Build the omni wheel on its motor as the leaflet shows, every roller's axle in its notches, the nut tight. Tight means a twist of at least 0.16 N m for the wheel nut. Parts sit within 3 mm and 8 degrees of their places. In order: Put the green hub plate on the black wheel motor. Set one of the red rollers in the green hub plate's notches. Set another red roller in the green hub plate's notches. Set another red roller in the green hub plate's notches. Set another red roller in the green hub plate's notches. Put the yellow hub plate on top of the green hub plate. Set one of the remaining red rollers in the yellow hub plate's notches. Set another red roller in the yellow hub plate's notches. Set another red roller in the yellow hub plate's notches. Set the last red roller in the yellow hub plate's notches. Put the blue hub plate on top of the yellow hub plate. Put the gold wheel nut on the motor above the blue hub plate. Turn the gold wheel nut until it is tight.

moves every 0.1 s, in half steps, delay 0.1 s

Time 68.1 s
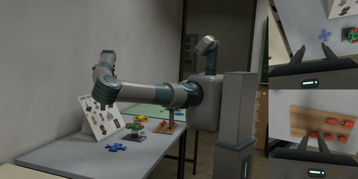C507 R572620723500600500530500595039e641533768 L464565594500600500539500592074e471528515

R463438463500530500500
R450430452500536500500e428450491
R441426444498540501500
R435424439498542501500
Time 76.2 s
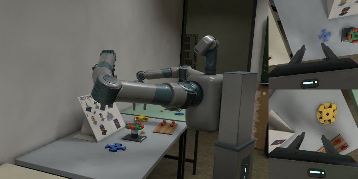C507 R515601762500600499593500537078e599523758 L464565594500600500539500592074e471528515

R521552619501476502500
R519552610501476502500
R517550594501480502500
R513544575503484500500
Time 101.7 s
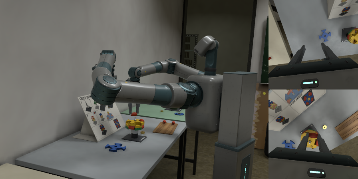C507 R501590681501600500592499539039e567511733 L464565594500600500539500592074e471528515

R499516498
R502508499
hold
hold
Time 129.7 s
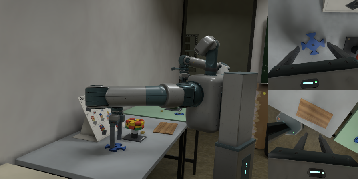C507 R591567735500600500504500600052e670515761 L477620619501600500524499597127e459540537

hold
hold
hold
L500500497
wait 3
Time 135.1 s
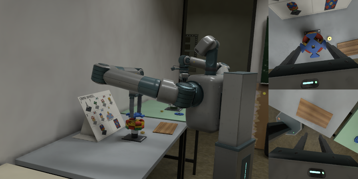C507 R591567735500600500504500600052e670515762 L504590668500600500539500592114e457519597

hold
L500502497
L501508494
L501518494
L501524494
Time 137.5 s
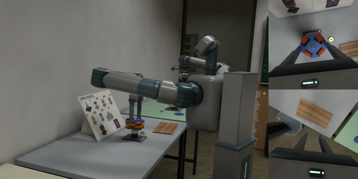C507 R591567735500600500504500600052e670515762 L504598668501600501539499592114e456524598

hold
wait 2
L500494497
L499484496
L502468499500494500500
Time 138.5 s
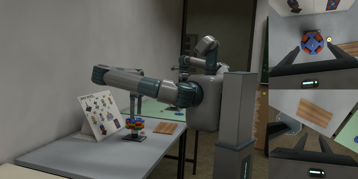C507 R591567735500600500504500600052e670515762 L505590670500600500531499595126e457520599

L530436550500456500460
L535448558500454500460e531454559
L537466564501454502462
L537494564501454502500
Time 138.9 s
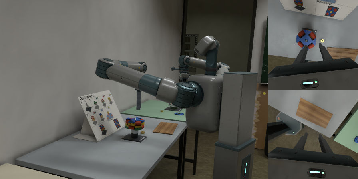C507 R591567735500600500504500600052e670515762 L511579681500600500501500600046e463510610

L535522561501454502500
L529548553502454499500
L524568542502454499500
L517580530502454499500
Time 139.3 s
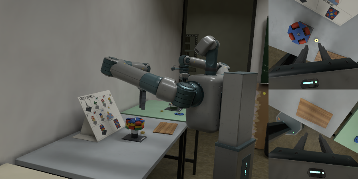C507 R591567735500600500504500600052e670515762 L516584690500600499477500597046e467510619

L513586521503454500500
L508588514503454500500
L507590510503454500500e502546523
L506590505500456500500e503544520
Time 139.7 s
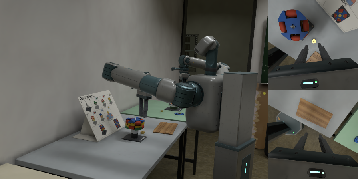C507 R591567735500600500504500600052e670515762 L518599694500600500451500587046e468518626

L504586502500456500500
L503578500500462500500
L500566500503466500500
L502548499503476500500
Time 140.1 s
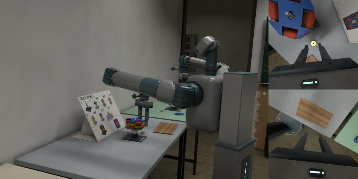C507 R591567735500600500504500600052e670515761 L519614695500600499431500572046e469525629

L500532497503484500500
L502516499500492500500
L502506499500496500500
hold
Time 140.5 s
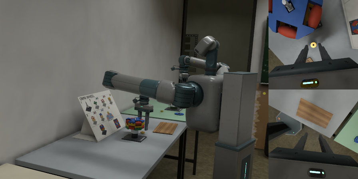C507 R591567735500600500504500600052e670515761 L519620695500600500424500565046e469530630

hold
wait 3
L498504497
L498514497
L498524497500498500500
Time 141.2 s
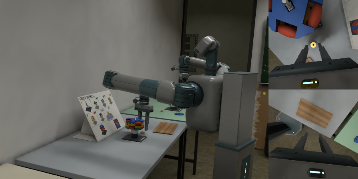C507 R591567735500600500504500600052e670515761 L519620695500600500424500565046e469530630

L500530497
L500528497
L500522497
L500512497
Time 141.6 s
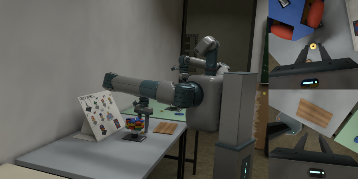C507 R591567735500600500504500600052e670515761 L518625695500600500423500564046e469533631

hold
hold
hold
L500498497500500500460
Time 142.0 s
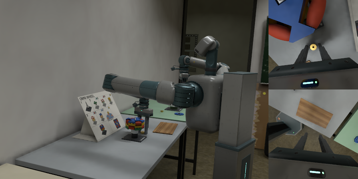C507 R591567735500600500504500600052e670515761 L519626695500600500423500564046e469534631

L500498497500500500460
L500498497500500500470
hold
L500494497
L500486497502498499500
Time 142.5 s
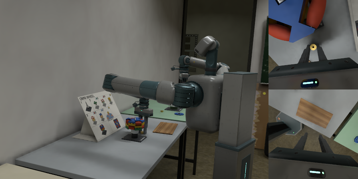C507 R591567735500600500504500600052e670515761 L519627695500600500423500564029e469534631

L499466498502492499500
L498444497500484500500
L497420492500476500500
L496402488500468500500e498438484
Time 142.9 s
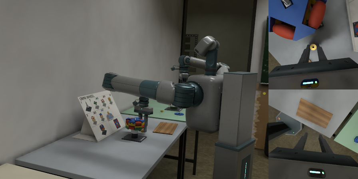C507 R591567735500600500504500600052e670515761 L518622695500600500421500561029e468532630

L494388482500462500500e497428475
L488382474500458500500e496424468
L483384463500456500500e493424453
L475390449500456500500
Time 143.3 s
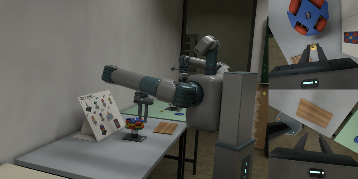C507 R591567735500600500504500600052e670515762 L517602692500600501408500540029e467516623

L467404435499456498500
L458424419497456500500
L456452413497458500500
L458480412497462500500
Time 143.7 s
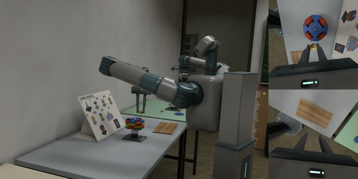C507 R591567735500600500504500600052e670515762 L512587683500600501402500517029e464509613

L463504426500468500500
L472520446500476500500
L482524466500484500500
L493522483
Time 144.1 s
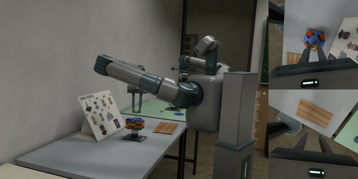C507 R591567735500600500504500600052e670515761 L505586670500600501400500497029e460508598

L498514491
hold
L500502497
hold
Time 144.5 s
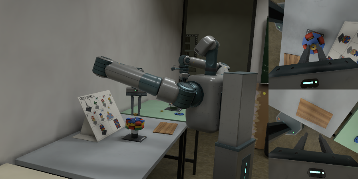C507 R591567735500600500504500600052e670515762 L504589668500600500400500493029e459510597

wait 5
L500500497
L500504497
L500508497e501500504
L500510497
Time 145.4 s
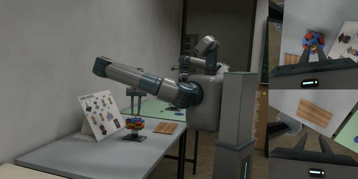C507 R591567735500600500504500600052e670515762 L504590668500600500400500493029e459510597

L500510497
L500510497
L500510497
L500510497
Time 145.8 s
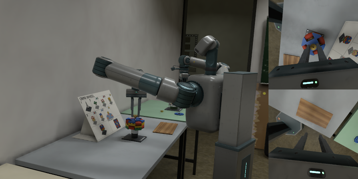C507 R591567735500600500504500600052e670515762 L504592668500600500400500494029e459510597

L500512497
L500510497
L500508497
L500498497
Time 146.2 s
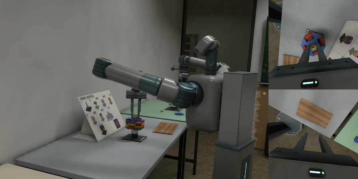C507 R591567735500600500504500600052e670515762 L504594668500600501400500494029e459512598

hold
hold
hold
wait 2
L500498497500542500500
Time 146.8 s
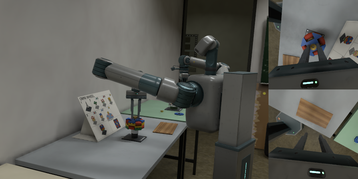C507 R591567735500600500504500600052e670515762 L504594668500600501400500494029e459512597

L500498497500584500500
L500498497500616500500e496522505
L500498497500624500500
L500498497500626500500e497516502
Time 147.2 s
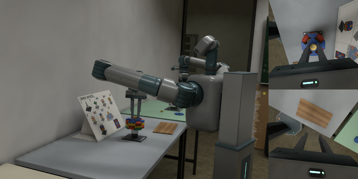C507 R591567735500600500504500600052e670515762 L504594668500600500408500540029e458514598

L500498497500626500500
L500498497500626500500
L500498497500626500500e497516502
L500498497500626500500
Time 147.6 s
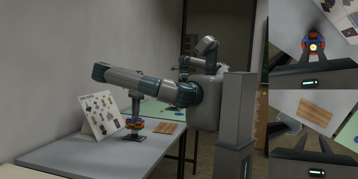C507 R591567735500600500504500600052e670515761 L504594668500600500470500595029e457518598

L502498499500628500500
L502498499500628500500e496516501
L502498499500628500500
L502498499500626500500
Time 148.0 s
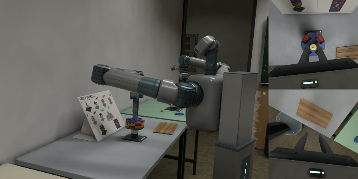C507 R591567735500600500504500600052e670515761 L504594669500600500536500593029e457520598

L502498499500626500500
L502498499502626499500e497516500
L502498496500626500500
L502498496500626500500
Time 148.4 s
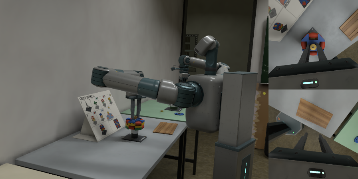C507 R591567735500600500504500600052e670515762 L504594669500600500590500544029e456523598

L502498496500624500500e497512500
L502498496500608500500
L502498496500586500515
L502498496500552500509
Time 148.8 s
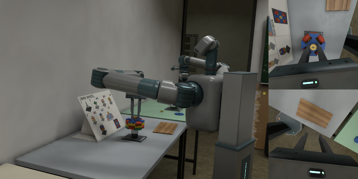C507 R591567735500600500504500600052e670515761 L504594669500600500595500470030e456525599

L500498497500526500500
L500500497
L499500498500494500500
L500500497502456499500
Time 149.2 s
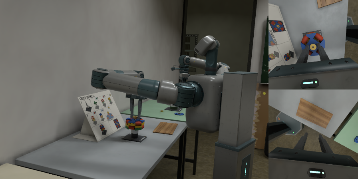C507 R591567735500600500504500600052e670515762 L504594668500600500591500460038e456525599

L500498497502412499500e500494497
L500498497500382500500
L500498497500370500500e503482500
L500498497500368500500
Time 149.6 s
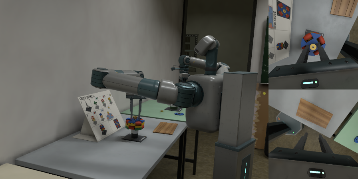C507 R591567735500600500504500600052e670515762 L504594668500600500600500508038e456524598

L500498497500368500500
L500498497500368500500e503484500
L500498497500368500500
L500498497500368500500
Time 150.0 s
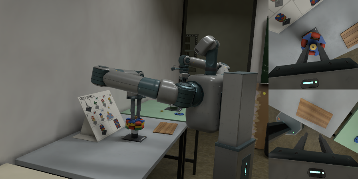C507 R591567735500600500504500600052e670515762 L504594668500600500564500577038e457522598

L500498497502368499500
L500498497502370499500e503484498
L500498497500368500500
L500498497500368500500
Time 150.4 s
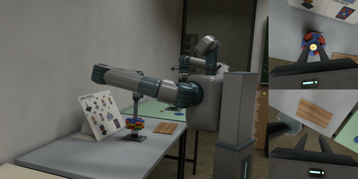C507 R591567735500600500504500600052e670515762 L504594668500600500491500600038e457519598

L502498499500368500500e504484502
L500500497500368500500
L500500497500368500500
L500498497500368500500e504480499
